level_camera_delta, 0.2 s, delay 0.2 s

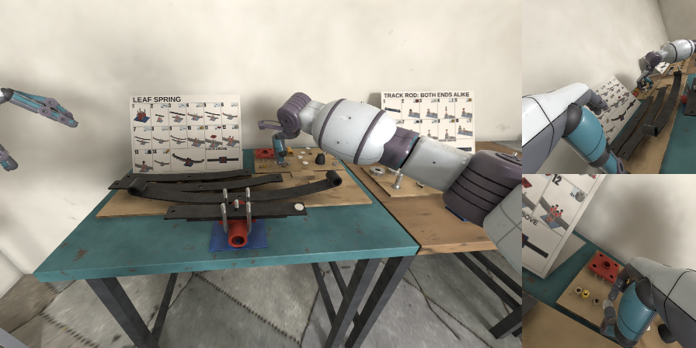R 70 368 708, 0 100 0, -8 0 100, 4, tips 24 40 134, 26 75 136, 9 54 82. L -505 172 434, 38 89 24, -52 42 -74, 119, tips 21 14 152, 30 -130 154, 6 -130 154. Base. Head -4 31. Camera 405, 0 52 86, 100 0 0

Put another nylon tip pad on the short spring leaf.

R501471494500500500496t500505498i501496498m500500501
